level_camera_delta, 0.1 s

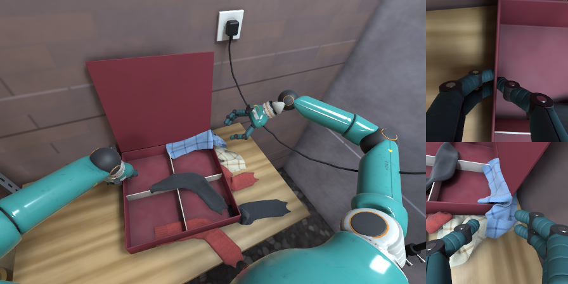R 120 577 571, -76 64 -4, -26 -25 93, 48, tips 0 -33 146, 12 32 147, -12 32 147. L -258 659 383, -12 93 36, 95 0 30, 0, tips 0 5 144, 12 -9 146, -12 -9 146. Base. Camera 1447, 6 75 65, 100 -8 0

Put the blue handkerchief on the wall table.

R496500496512487491499t500500500i500499500m500500500 L500499500500500500500t500473481i500526486m500526487 B500500500
